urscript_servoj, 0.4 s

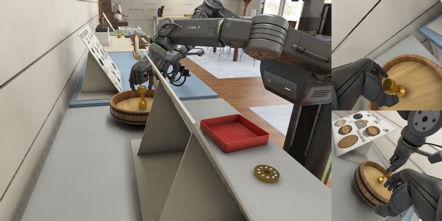R joints -46 138 44 116 60 -18 63, 549 -90 107, 27 21 -94, 74 58 34, 44, tips 13 11 105, 18 67 106, 4 67 105, -11 68 102, -23 70 92. L joints 110 4 -108 61 80 -74 74, 657 -6 111, 0 0 -100, -97 -25 0, 29, tips 13 -11 105, 12 -68 105, 6 -37 60, -9 -34 52, -18 -33 48. Torso joints 537. Base. Camera 758 753 366, -22 -89 -41, -97 23 1
servoj([-0.8083, 2.4094, 0.7678, 2.0189, 1.0387, -0.3164, 1.0996]) # right
rq_move(117) # right
set_thumb([0.013, 0.011, 0.105]) # right
set_index([0.018, 0.067, 0.106]) # right
set_middle([0.004, 0.067, 0.105]) # right
set_ring([-0.011, 0.068, 0.102]) # right
set_little([-0.023, 0.070, 0.092]) # right
servoj([1.9232, 0.0626, -1.8764, 1.0662, 1.3911, -1.2892, 1.2990]) # left
rq_move(163) # left
set_thumb([0.013, -0.011, 0.105]) # left
set_index([0.012, -0.068, 0.105]) # left
set_middle([0.006, -0.037, 0.060]) # left
set_ring([-0.009, -0.034, 0.052]) # left
set_little([-0.018, -0.033, 0.048]) # left
set_torso([0.537])
set_base([0.000, 0.000, 0.0000])

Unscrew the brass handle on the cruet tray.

rq_move(116) # right
set_thumb([0.012, 0.011, 0.105]) # right
set_index([0.018, 0.068, 0.105]) # right
set_middle([0.004, 0.068, 0.105]) # right
set_ring([-0.010, 0.067, 0.102]) # right
servoj([1.9164, 0.1200, -1.8484, 1.1286, 1.3897, -1.2159, 1.1687]) # left
set_thumb([0.013, -0.010, 0.105]) # left
set_index([0.013, -0.068, 0.105]) # left
set_middle([0.006, -0.037, 0.061]) # left
set_ring([-0.009, -0.034, 0.055]) # left
set_little([-0.018, -0.033, 0.049]) # left
set_base([0.000, 0.000, 0.0001])
